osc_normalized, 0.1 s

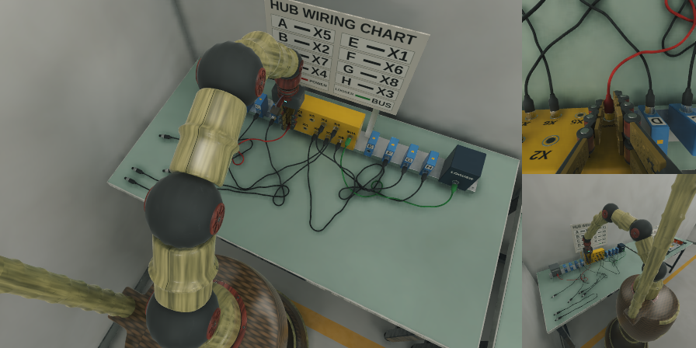R 695 99 938, -1 0 -100, 1 100 0, 15. Base. Camera 76 -202 1923, 37 27 -89, 44 -89 -9

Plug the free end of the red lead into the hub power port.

[-0.002, 0.000, 0.001, 0.000, 0.000, 0.000, 0.57, 0.000, 0.000, 0.000]
